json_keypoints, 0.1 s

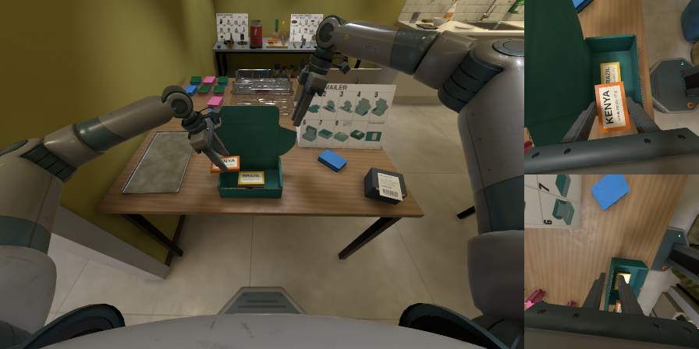R 703 -127 1029, -10 25 -96, -99 -1 10, 30. L 600 142 917, 3 -34 -94, -100 -8 0, 69. Base. Head 0 50. Camera 134 1 1400, 64 0 -77, 0 -100 0
{"right": {"points": [715.4, -157.1, 1144.8, 728.0, -126.5, 1026.8, 678.2, -126.8, 1032.0]}, "left": {"points": [596.5, 183.4, 1029.4, 556.2, 138.4, 916.6, 644.5, 145.9, 916.9]}, "base": [0.0, 0.0, 0.000], "head": [-0.001, 0.873]}

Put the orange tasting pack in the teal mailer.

{"right": {"points": [715.5, -157.1, 1145.1, 728.0, -126.3, 1027.1, 678.3, -126.7, 1032.3]}, "left": {"points": [598.0, 127.8, 1024.3, 557.5, 85.0, 911.6, 641.7, 87.8, 911.8]}}
